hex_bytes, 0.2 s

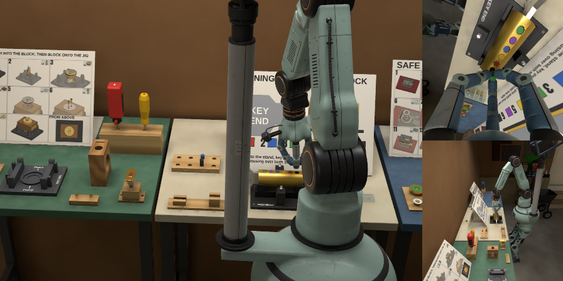R 244 1051 1585, 10 99 0, 5 0 100, 7, tips 0 -11 145, 11 6 145, -10 6 145. Base. Camera 1163, 0 53 85, 100 -1 0

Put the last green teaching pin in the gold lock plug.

7E27FB850800800800FFF800800800800800800800800800800800800
